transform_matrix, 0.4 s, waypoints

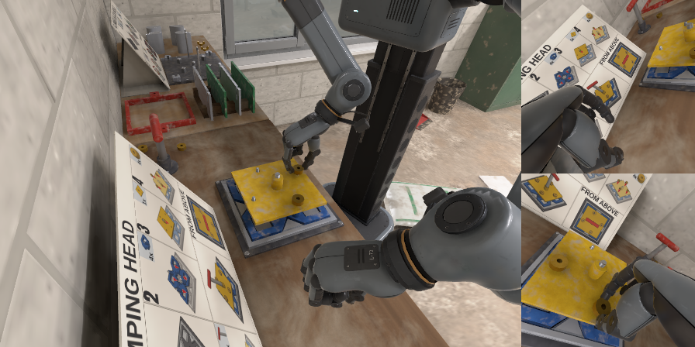R 464 58 865, 0 1 -100, 83 -55 -1, 10, tips 17 28 123, 25 64 124, 6 45 63, -14 43 56. L 687 325 916, 0 0 -100, -57 82 0, 24, tips 17 -19 124, 26 -74 125, 6 -44 75, -13 -41 66. Camera 906 402 1324, -51 -55 -66, -75 66 2
right matrix: 0.552 0.834 -0.001 0.464 0.834 -0.552 0.014 0.058 0.012 -0.008 -1.000 0.865; gripper: 0.010; thumb: 0.017 0.028 0.123; index: 0.025 0.064 0.124; middle: 0.006 0.045 0.063; ring: -0.014 0.043 0.056
left matrix: -0.821 -0.571 -0.001 0.687 -0.571 0.821 0.002 0.325 0.000 0.002 -1.000 0.916; gripper: 0.024; thumb: 0.017 -0.019 0.124; index: 0.026 -0.074 0.125; middle: 0.006 -0.044 0.075; ring: -0.013 -0.041 0.066

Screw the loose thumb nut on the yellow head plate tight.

right matrix: 0.806 0.592 -0.005 0.461 0.592 -0.806 0.003 0.059 -0.003 -0.005 -1.000 0.865; gripper: 0.000; thumb: 0.021 0.044 0.119; index: 0.024 0.049 0.120
left matrix: -0.821 -0.571 -0.002 0.687 -0.571 0.821 0.001 0.327 0.001 0.002 -1.000 0.915
